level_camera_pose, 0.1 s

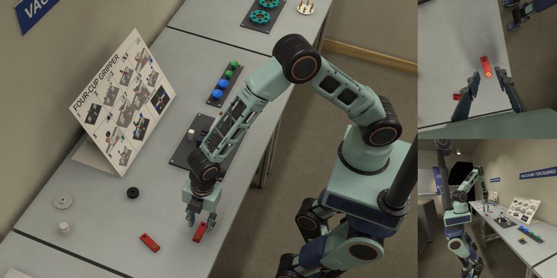R 24 1358 836, 0 100 0, 92 0 -39, 44. Base. Camera 1424, 3 76 65, 100 -4 0
R506839459500600500592500461044 B500500500

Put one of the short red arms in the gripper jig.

R506844459
